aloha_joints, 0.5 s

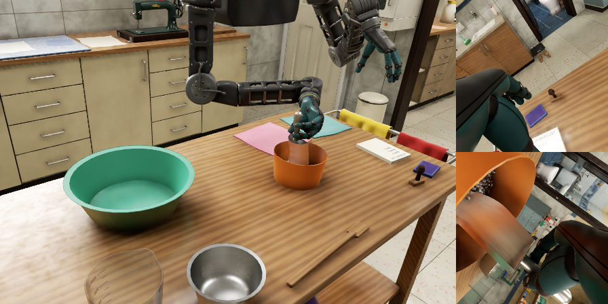R joints 2 9 -53 101 -73 -107 -6, 380 -181 169, 1 -99 -11, 98 3 -18, 0, tips 15 44 123, 22 60 123, 6 33 82, -12 58 123. L joints 10 31 -26 144 13 -105 41, 397 166 288, 0 0 -100, -100 0 0, 96, tips 15 12 123, 21 -106 124, 4 -106 125, -13 -107 122. Torso joints 477. Camera 997 -955 602, -67 58 -47, 63 77 5
[0.170, 0.541, -0.449, 2.510, 0.223, -1.828, 0.716, 1.00, 0.015, 0.012, 0.123, 0.021, -0.106, 0.124, 0.004, -0.106, 0.125, -0.013, -0.107, 0.122, 0.030, 0.162, -0.933, 1.762, -1.268, -1.867, -0.106, 0.00, 0.015, 0.044, 0.123, 0.022, 0.060, 0.123, 0.006, 0.033, 0.082, -0.012, 0.058, 0.123, 0.477]

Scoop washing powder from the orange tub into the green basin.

[0.169, 0.541, -0.448, 2.511, 0.223, -1.828, 0.716, 1.00, 0.015, 0.012, 0.123, 0.021, -0.106, 0.124, 0.004, -0.106, 0.125, -0.013, -0.107, 0.122, -0.005, 0.147, -0.892, 1.837, -1.180, -1.821, -0.044, 0.00, 0.015, 0.049, 0.122, 0.021, 0.053, 0.120, 0.006, 0.034, 0.087, -0.012, 0.052, 0.120, 0.477]
